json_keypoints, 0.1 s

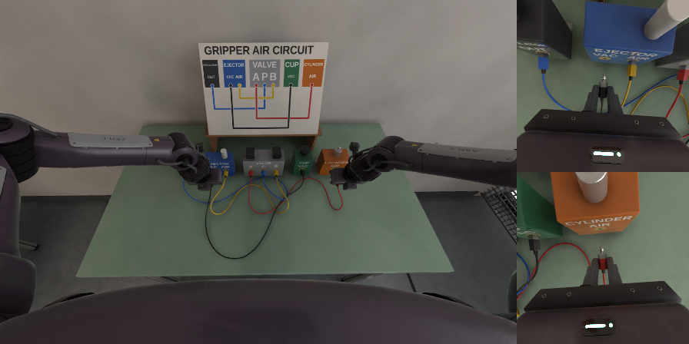R 528 -300 54, 34 0 -94, 1 -100 0, 15. L 525 178 54, 34 0 -94, 1 -100 0, 15. Base. Head 0 56. Camera 128 -1 708, 56 0 -83, 0 -100 0
{"right": {"points": [487.6, -300.7, 166.8, 528.2, -282.5, 54.0, 528.5, -318.0, 53.9]}, "left": {"points": [483.9, 178.2, 167.1, 525.1, 160.6, 54.3, 524.8, 196.1, 54.3]}, "base": [0.0, 0.0, 0.000], "head": [0.000, 0.969]}

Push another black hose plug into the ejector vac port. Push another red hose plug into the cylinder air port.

{"right": {"points": [490.2, -301.0, 166.8, 530.9, -290.3, 53.9, 531.0, -310.8, 53.9]}, "left": {"points": [486.5, 178.5, 166.7, 527.6, 168.4, 54.0, 527.5, 188.9, 54.0]}}
